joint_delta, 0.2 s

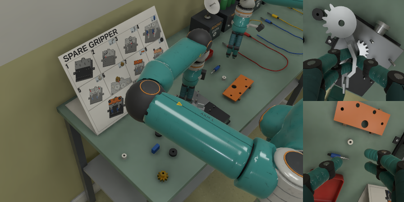R joints 74 71 -49 98 99 -94 -71, 471 -263 138, -9 18 -98, -42 89 20, 32, tips 0 -25 145, 12 24 147, -12 24 147. L joints 105 42 -82 100 -85 83 18, 446 33 124, 2 2 -100, 47 -88 -1, 2, tips 0 11 144, 12 -9 146, -12 -7 146. Torso joints 461. Base. Camera 43 638 915, 45 -48 -75, -71 -71 3

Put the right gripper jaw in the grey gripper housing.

R500500500500500500500501t500500500i500500500m500500500 L511431508497505510411498t500481490i500518491m500516492 B500500500
